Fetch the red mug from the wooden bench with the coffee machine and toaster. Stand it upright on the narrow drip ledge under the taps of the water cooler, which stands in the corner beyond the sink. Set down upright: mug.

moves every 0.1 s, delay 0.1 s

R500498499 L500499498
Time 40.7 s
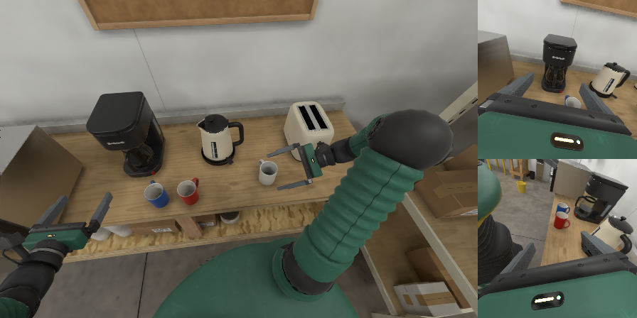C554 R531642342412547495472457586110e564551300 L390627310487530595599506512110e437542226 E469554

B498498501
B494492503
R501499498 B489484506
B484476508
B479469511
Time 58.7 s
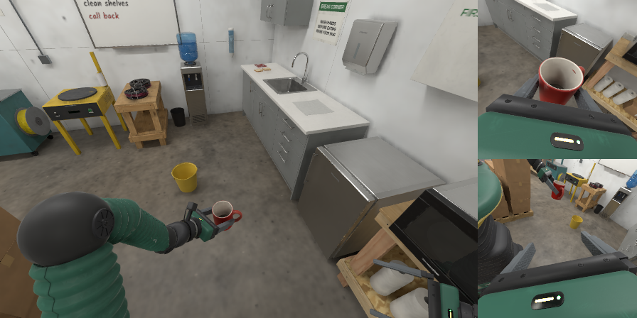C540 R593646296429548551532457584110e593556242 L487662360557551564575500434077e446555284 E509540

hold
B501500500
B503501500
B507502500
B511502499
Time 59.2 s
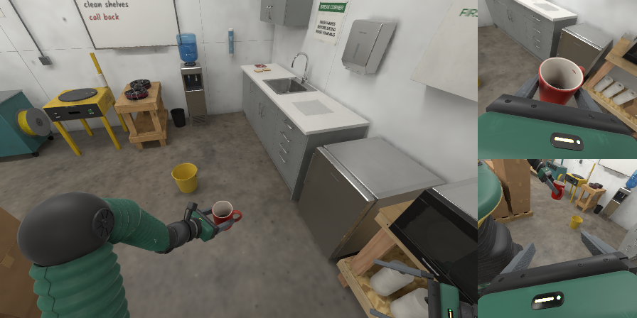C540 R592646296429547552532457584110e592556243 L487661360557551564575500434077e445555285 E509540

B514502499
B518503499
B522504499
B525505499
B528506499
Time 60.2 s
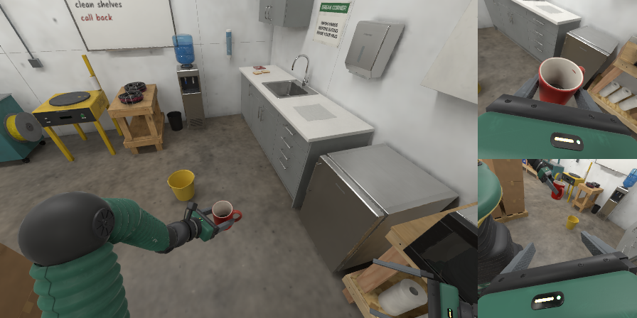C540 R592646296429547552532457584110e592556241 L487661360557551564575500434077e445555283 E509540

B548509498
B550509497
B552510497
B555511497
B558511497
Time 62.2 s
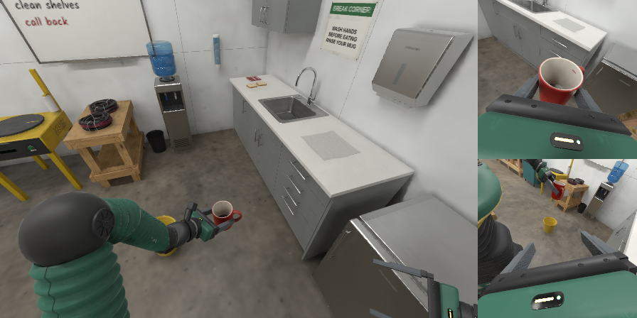C540 R592646296429547551532457584110e592556238 L487662360557552564575500434077e445555280 E509540

B573514497
B572514497
B571513496
B571513496
B570513497
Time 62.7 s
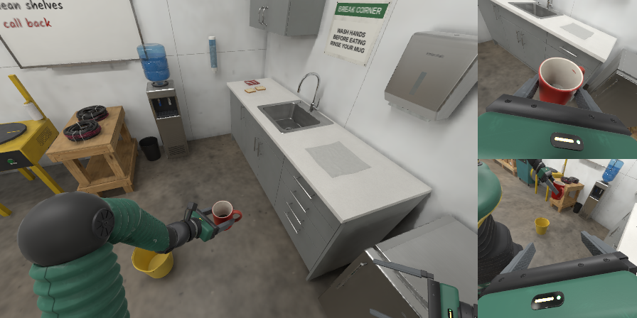C540 R592646296429547551532457584110e592556242 L487662360557551564575500434077e445555284 E509540

B568513497
B566512496
B565512497
B563512497
B561512497
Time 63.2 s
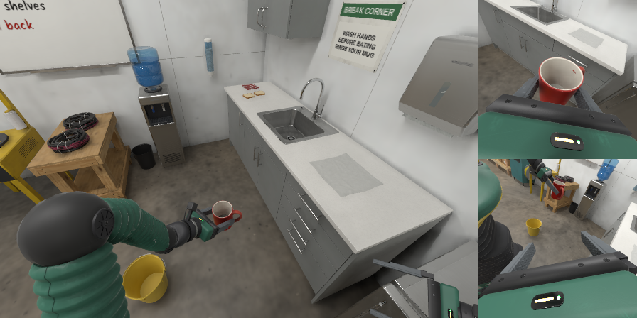C540 R592646296429547551532457584110e592556239 L487662360557551564575500434077e445555281 E509540

B559512497
B557511497
B555510497
B552510497
B549509498
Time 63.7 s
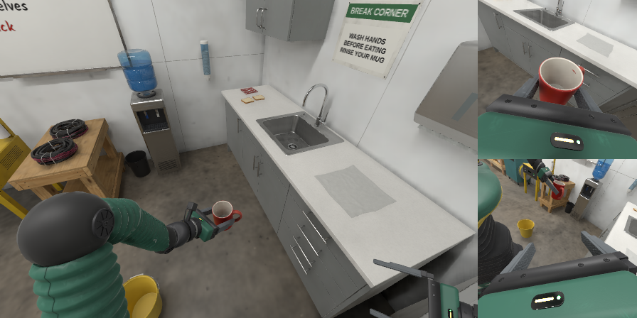C540 R592646296429547551532457584110e592556239 L487662360557552564575500434077e446555281 E509540

B547509498
B544508498
B541508498
B538507498
B534507498
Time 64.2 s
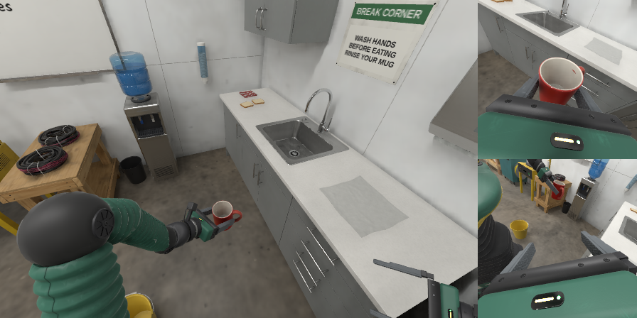C540 R592646296429547551532457584110e592556240 L487662360557552564575500434077e445555282 E509540

B531506498
B528505499
B524504499
B521504499
B518504499
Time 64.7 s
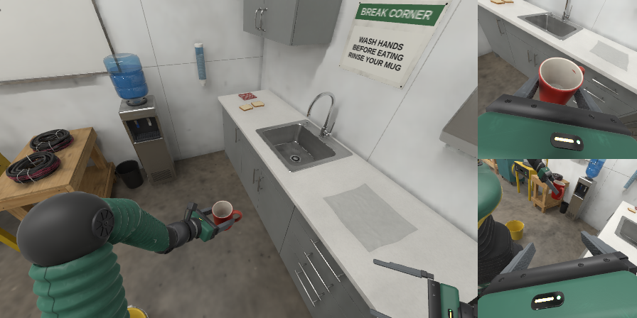C540 R592646296429548551532457584110e592555241 L487662360557552564575500434077e445555283 E509540

B514503499
B510502499
B506501500
hold
hold
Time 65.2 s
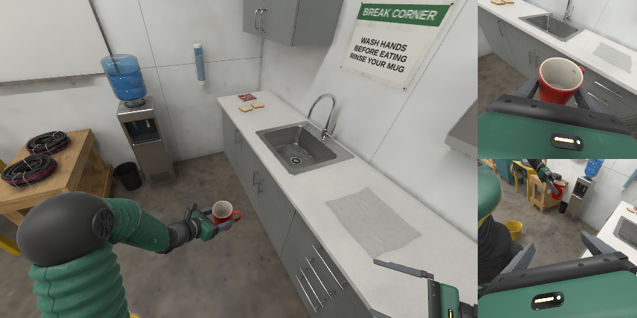C540 R592646296429548551532457584110e592555242 L487662360557552564575500434077e445555284 E509540

L499510493
L498525489500501500500
L497538487
L496545485500501500500
L496549482500501500500
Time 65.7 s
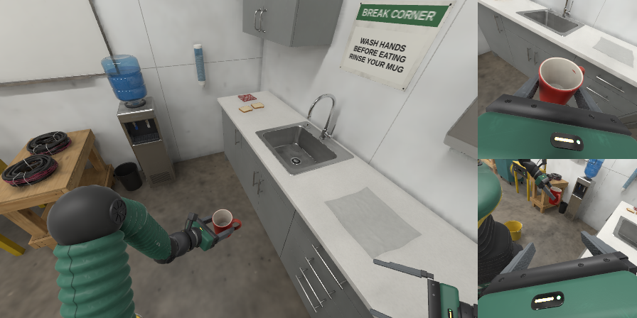C540 R592646296429547552532457584110e592556242 L486674356558551564574500433077e443561293 E509540

L496549481500502500500
L496548481
L496548481500501500500
L496549481500501500500
L497549481
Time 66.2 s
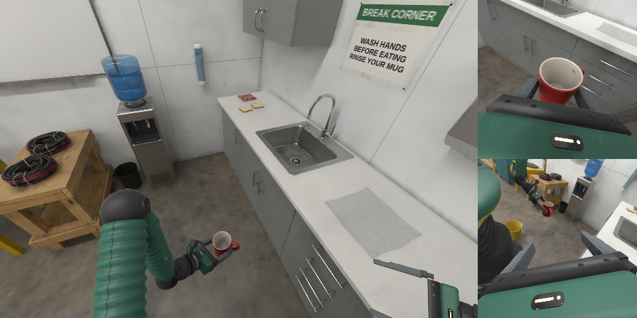C540 R592646296429547552532457584110e592556242 L485701347559551562572500431077e438586312 E509540

L496548481499501500500
L496548481499502500500
L497548481500502500500
L497546481
L496540484500501501500
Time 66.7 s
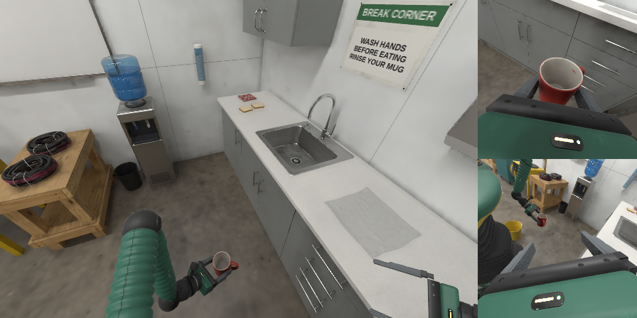C540 R592646296429548552532457584110e592556242 L484728337561551560570500429077e434616320 E509540

L497530487
L498516492
hold
hold
L500498499
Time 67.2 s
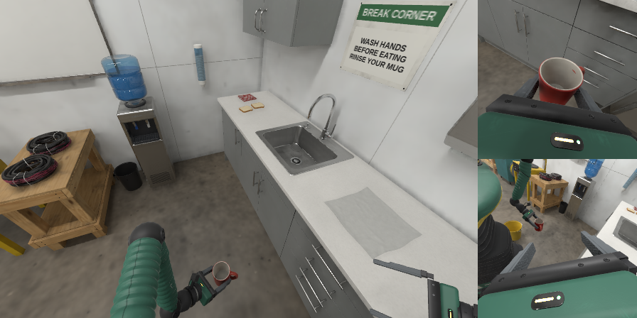C540 R592646296429547552532457584110e592556242 L483739333561552560570501428077e433631319 E509540

hold
B502501501
B506501501
B509502502
B512503504
B516504505
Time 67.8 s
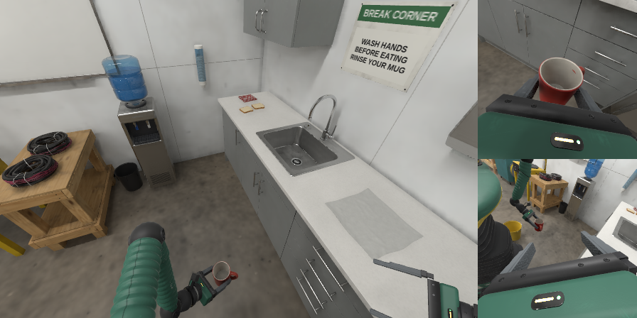C540 R592646296429547552532457584110e591556244 L483739334561552560570501428077e433631321 E509540

B520505506
B523506507
B526507507
B530507508
B533508510
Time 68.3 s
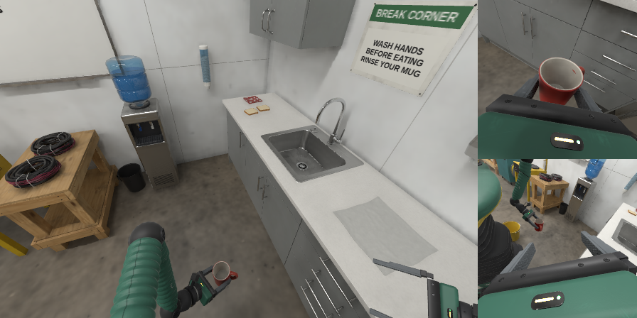C540 R592646296429547552532457584110e592556243 L483739334561552560570501428077e433631320 E509540

B536509511
B540510511
B543511512
B545512513
B548512514
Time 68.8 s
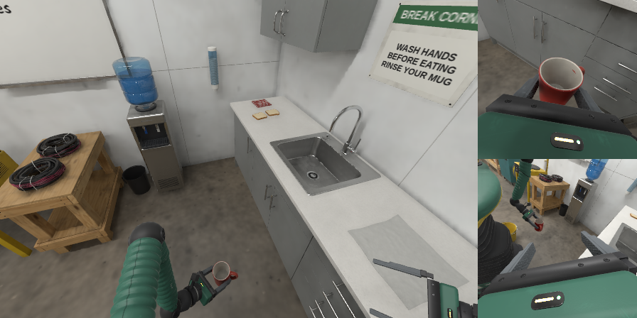C540 R592646296429547552532457584110e591556243 L483739334561552560570501428077e433631320 E509540

B551513515
B553513516
B555514516
B558515517
B560516518
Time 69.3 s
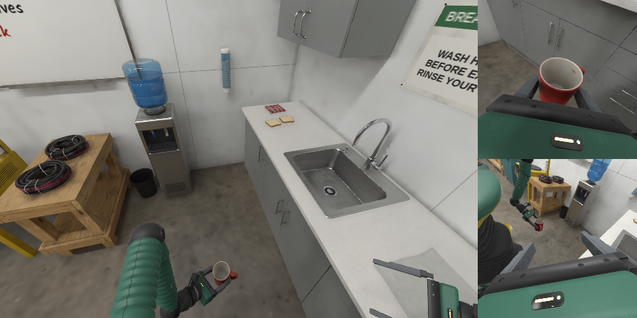C540 R592646296429547552532457584110e592556243 L483739334561552560570501428077e433631320 E509540

B562516518
B564516518
B565517519
B567517520
B568518520
